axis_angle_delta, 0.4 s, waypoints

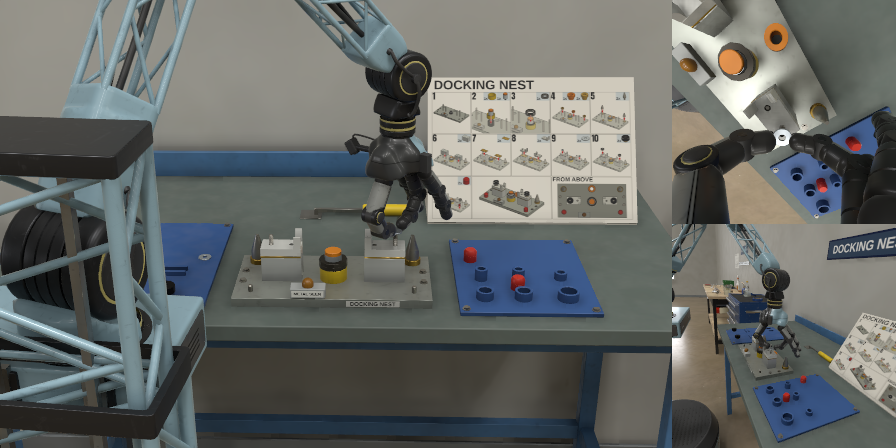R 553 -352 97, -1 0 -100, 86 -51 0, 14, tips 0 -22 158, 30 112 167, 0 16 160, -30 112 166. Base. Camera -911 -462 750, 91 13 -40, 14 -99 -1

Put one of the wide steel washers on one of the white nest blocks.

position: 0.0 0.0 -1.0; rotation: -0.63 0.12 -0.76 0.6; gripper: 0.0; thumb: 0.0 0.4 -0.2; index: 0.0 0.0 0.1; middle: 0.0 -0.4 -0.2; ring: 0.0 0.0 0.0
base: 0.1 0.0 0.0
